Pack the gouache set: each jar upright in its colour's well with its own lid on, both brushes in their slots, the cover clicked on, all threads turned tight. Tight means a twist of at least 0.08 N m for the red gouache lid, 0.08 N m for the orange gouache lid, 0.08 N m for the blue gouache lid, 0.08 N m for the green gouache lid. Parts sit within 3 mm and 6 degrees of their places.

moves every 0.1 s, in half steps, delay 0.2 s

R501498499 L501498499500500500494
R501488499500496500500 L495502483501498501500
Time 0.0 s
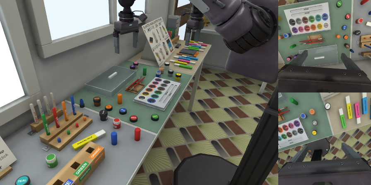C532 R579577519500600500564500577110e649495540 L488572465500600500436500423110e516488396

R501474499500490500500e501474486 L485510460503494503483
R502464496500488500500e505460476 L469518428504486504500
R500460494500486500500e507460475 L455524400505478506489
R502470496500490500500e502472482 L448528385504474507500
R501486499 L447530383505472509489
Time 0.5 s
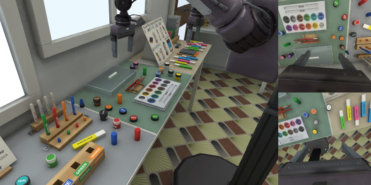C532 R579571519500600500559500581110e650490538 L483575454498600502442500419086e515489387

L447532386505468512500
L448530387504466513489e503564408
R503500500 L448528387504466513500
L448530385502464514488
L447528386502462514500e521570432
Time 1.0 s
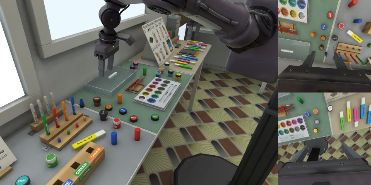C532 R579569519500600499556500583110e651486535 L467584422487599505468501405060e515502359

L447528386501462516500e522582439
L448530387499462517500e523570451
L448530385498462515500
L447528386498462515500
L447526389498462515500
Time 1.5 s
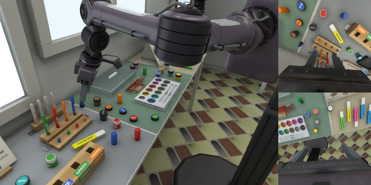C532 R579569518500600500556500583110e651486535 L452593390472596499504500400048e521522339

L447526386495462515500
L445528387495464515500
L445528387494466514500
L445528387495468513500
L445530390495472513500
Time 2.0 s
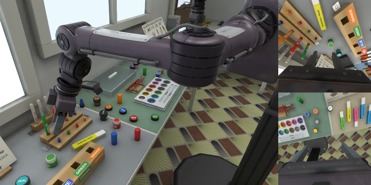C532 R579569519500600500556500583110e651486535 L437602357463592484539500408048e527530333

L448534393494474511500
L460540420494480508500e467498535
Re496504498 L476544459495486507500e470508533
L491534487
L499514501500498503500
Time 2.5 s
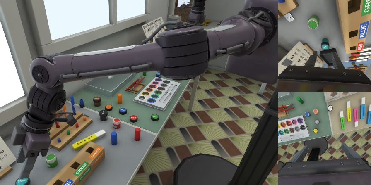C532 R579569518500600500556500583110e651487535 L425613330462587470560499420048e522529338

hold
hold
hold
L501496501
hold
L504494502
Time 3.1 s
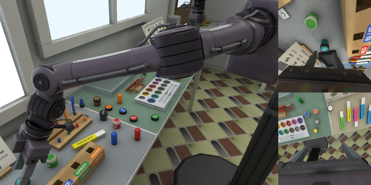C532 R579569519500600500556500583110e651487535 L424616329461587469562500422048e520530340

R506498500 L504492502
hold
hold
R503500500
L503502500
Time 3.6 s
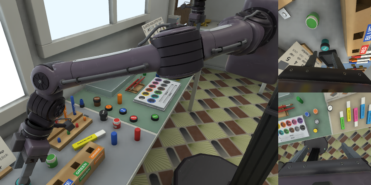C532 R579569519500600500556500583110e652487535 L424616329461587469562500422048e521530340

L503520500
L501538499
L501542499
L503532500
L506516500
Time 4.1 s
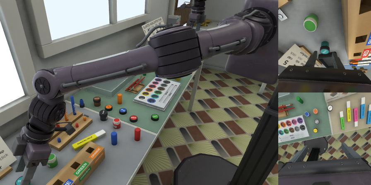C532 R579569519500600500556500583110e651487535 L423619329461587469562500422048e519530342

hold
hold
L503496500500500500481
hold
hold
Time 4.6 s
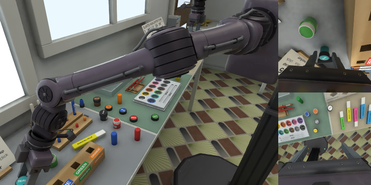C532 R579569519500600500556500583110e652487535 L423625329461587469562500422048e518531343

hold
hold
hold
hold
hold
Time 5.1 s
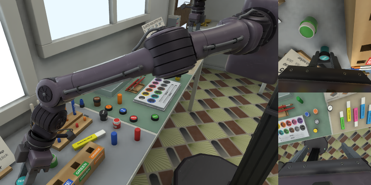C532 R579569519500600500556500583110e651487535 L423625329461587469562500422034e518531343

hold
hold
L506496500
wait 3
L503468500
L506436503500502500500
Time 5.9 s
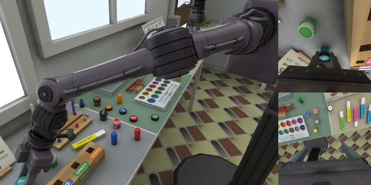C532 R579569519500600500556500583110e651487535 L424625329461587469562500422034e518531343

L520410519500508500500
L538404541500516500500
L561430569500528500500
L581464591500538500500
L588486601500544500500
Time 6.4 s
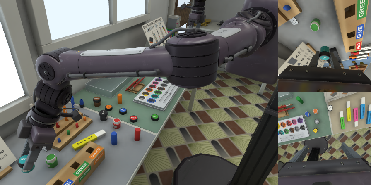C532 R579569518500600500556500583110e652487535 L429606336458587473554501416034e526531333

L589496606500548500500
L590500607500552500500
L592502606500556497500
L592500606500558497500e535512485
L593502607501560499500e533512486
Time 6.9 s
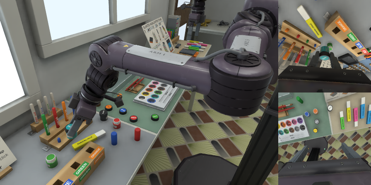C532 R579569519500600500556500583110e651487535 L452603364450586493512500401034e543536322

L592502609501562499500e525506488
L593500607501562499500e514504495
L593500607501562499500e501502501
L593500607501564499500e490496504
L592502606501562499500e475494512
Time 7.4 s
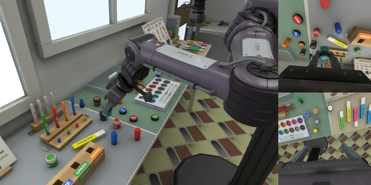C532 R579569519500600500556500583110e651487535 L477603393454586521457499410034e551539318

L592500606501560499500e460486518
L592500606501558499500e445482526
L592500606500556500500e429480538
L590498604500552500500
L588500599501548499500
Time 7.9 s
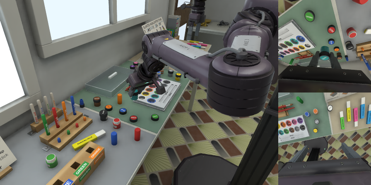C532 R579569519500600500556500583110e651487535 L501604422474587543415500448034e544536321

L571502581501538499500
L554504559500526500500
L545506549500520500500
L542510546501518499500
L531528534500518500500e465490548
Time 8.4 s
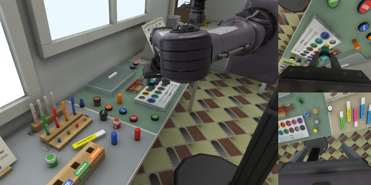C532 R579569519500600500556500583110e651487535 L520605445491587549402500482034e523530336

L518544519500516500500e477496534
L505532506
L501510499
hold
hold
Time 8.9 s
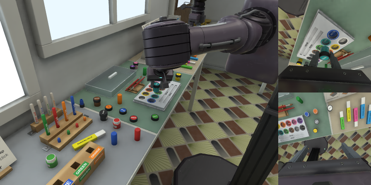C532 R579569519500600500556500583110e651487535 L525613451498587550400500494034e516528346

hold
hold
L500500500
hold
hold
hold
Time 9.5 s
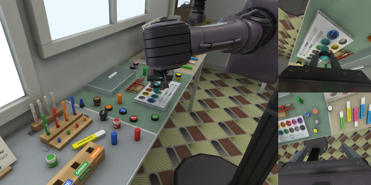C532 R579569519500600500556500583110e651487535 L525613451497587550400500494034e516529346

L501528501
L500554503
L500556500
L501542499501500501510
L504520499501502501507
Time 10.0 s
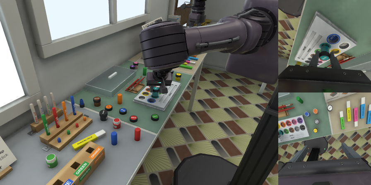C532 R579569519500600500556500583110e651487535 L525620452497587550400500494034e514530348

L501504499
hold
L501500499
hold
hold
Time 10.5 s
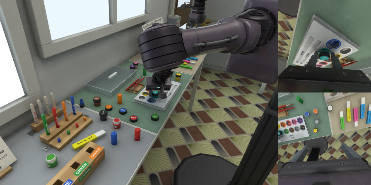C532 R579569519500600500556500583110e651487535 L525625452497586550400500495041e514532350

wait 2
L501464499
L501432499
L503436500
L502458493497500500505
L498480456485500498500
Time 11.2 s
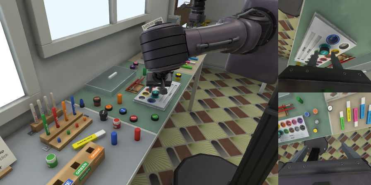C532 R579569519500600500556500583110e651487535 L525617452497586550400500495041e515530347

L495496412472500499507
L495502391460500498500
L495504385455498498500
Re497500500 L495506388455498498500e497488506
L493508398458500498500
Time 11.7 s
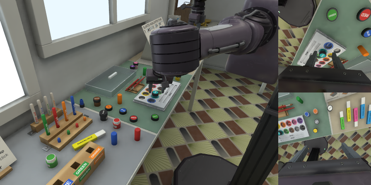C532 R579569519500600500556500583110e651487535 L524612435499594533400500495048e519529341

L496518428469500499500
L502526458480500499500
L501518480
L500504494496500501500
hold
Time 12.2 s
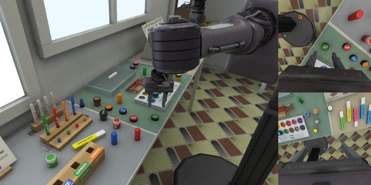C532 R579569519500600500556500583110e651487535 L523616413500600502400500494048e519528342

hold
L503518500
L501538501
L501550501
L501552501
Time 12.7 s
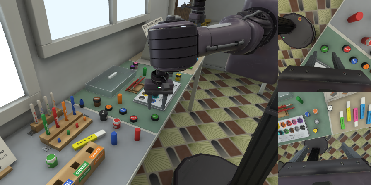C532 R579569519500600500556500583110e651487535 L522619412500600500400500494048e518528343

L503542500
L504528499
L501512499
hold
hold
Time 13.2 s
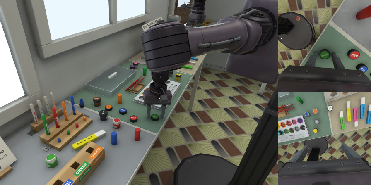C532 R579569519500600500556500583110e651487535 L522631413500600500400500494048e515530347

L503498500500500500476
hold
hold
hold
hold
hold
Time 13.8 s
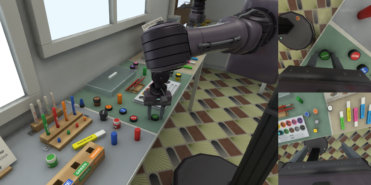C532 R579569519500600500556500583110e651487535 L522631413500600500400500494036e515530347

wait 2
L501470499
L497438500
L480412499500488500500
L459402497500476500500
L445434496499470499500
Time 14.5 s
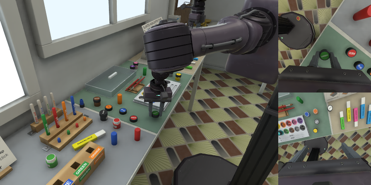C532 R579569519500600500556500583110e651487535 L522625413500600500400500494034e517529344

L436474496499468499500
L434490496500466500500
L435492494501466501500e497490508
L438494486499464501500
L440498479499460501500
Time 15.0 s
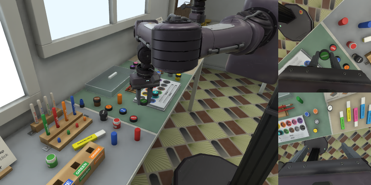C532 R579569519500600500556500583110e651487535 L507610412501600500406501467034e519527341

L440500476501460501500
L439498475501460501500
L443498468499458501500
L451498461499456501500
L452498457500456500500
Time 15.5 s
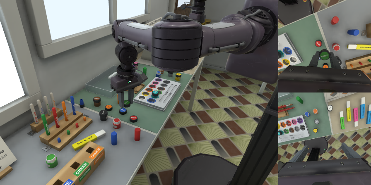C532 R579569519500600500556500583110e651486535 L489610406501600501424501435034e519527341

L452498457500456500500
L454498456499454501500
L455498451499454501500
L457498450499456501500
L458498451500456500500
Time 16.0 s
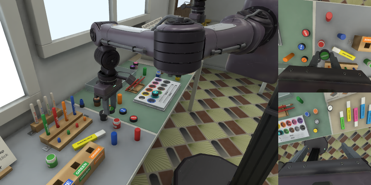C532 R579569518500600500556500583110e651486535 L475610394501600500459500409034e521527340

L458498451501454501500
L457498450499454501500
L457498450499456501500
L457498453499458501500
L457498453499458501500
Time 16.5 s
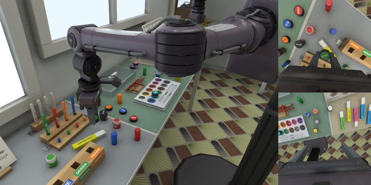C532 R579569519500600500556500583110e651486535 L462610380501600500502500400034e521528339

L457496453500460500500e485490522
L458496451500460500500e482488528
L457496450500460503500e479492533
L458498451499464501500
L460500453499468501500
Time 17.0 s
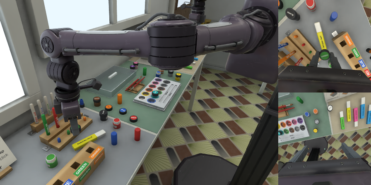C532 R579569519500600500556500583110e651487535 L449610367501600501541500409034e517526344

L458502451499468501500
L461504452500468500500
L468512459500472500500e459532600
L473520468499476501500e472548594
L481510482499484501500e485544563
